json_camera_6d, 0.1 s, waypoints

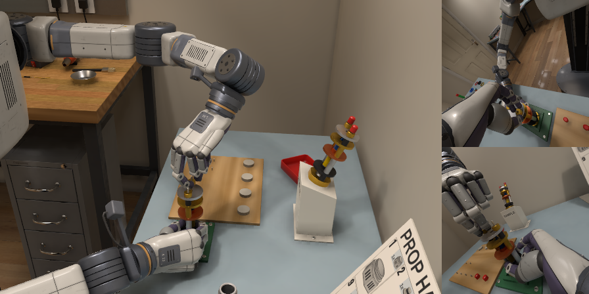R -60 160 949, 15 -15 98, 99 -4 -16, 8, tips 22 30 124, 17 63 125, 6 43 72, -10 40 65, -21 39 58. L -55 60 921, -2 87 49, 73 -32 60, 11, tips 15 -33 124, 24 -59 125, 5 -59 124, -10 -43 56, -22 -42 51. Base. Camera 1475, 1 -87 -50
{"right": {"position": [-0.060, 0.160, 0.949], "rotation": [-0.065, -0.988, -0.141, 0.986, -0.042, -0.160], "gripper": 0.008, "thumb": [0.022, 0.030, 0.124], "index": [0.017, 0.063, 0.125], "middle": [0.006, 0.043, 0.072], "ring": [-0.010, 0.040, 0.065], "little": [-0.021, 0.039, 0.058]}, "left": {"position": [-0.055, 0.060, 0.921], "rotation": [-0.679, -0.370, 0.634, 0.734, -0.319, 0.600], "gripper": 0.011, "thumb": [0.015, -0.033, 0.124], "index": [0.024, -0.059, 0.125], "middle": [0.005, -0.059, 0.124], "ring": [-0.010, -0.043, 0.056], "little": [-0.022, -0.042, 0.051]}, "base": [0.000, 0.000, 0.000]}

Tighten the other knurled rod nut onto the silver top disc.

{"right": {"position": [-0.060, 0.171, 0.956], "rotation": [-0.049, -0.992, -0.120, 0.988, -0.031, -0.150], "gripper": 0.008, "thumb": [0.015, 0.030, 0.124], "index": [0.015, 0.063, 0.125], "middle": [0.007, 0.043, 0.071], "ring": [-0.010, 0.040, 0.064], "little": [-0.021, 0.039, 0.058]}, "left": {"position": [-0.054, 0.060, 0.921], "rotation": [-0.919, -0.202, 0.339, 0.394, -0.440, 0.807], "gripper": 0.013, "thumb": [0.015, -0.033, 0.124], "index": [0.024, -0.059, 0.125], "middle": [0.005, -0.060, 0.124], "ring": [-0.010, -0.042, 0.056], "little": [-0.022, -0.042, 0.051]}, "base": [0.000, 0.000, 0.000]}
